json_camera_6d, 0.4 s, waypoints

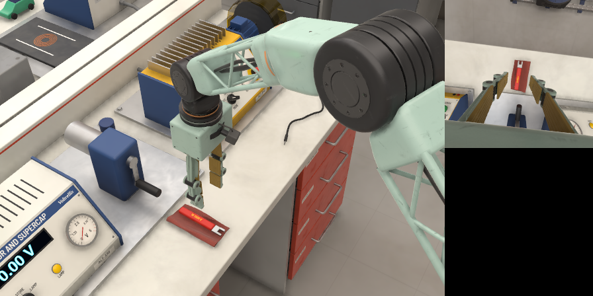R -38 97 1299, 3 71 70, -57 59 -57, 66. Camera 1130, -3 -71 -70
{"arm": {"position": [-0.038, 0.097, 1.299], "rotation": [0.821, 0.387, -0.420, -0.570, 0.589, -0.572], "gripper": 0.066}}

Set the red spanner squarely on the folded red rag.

{"arm": {"position": [-0.036, 0.093, 1.295], "rotation": [0.820, 0.380, -0.427, -0.571, 0.587, -0.574], "gripper": 0.066}}
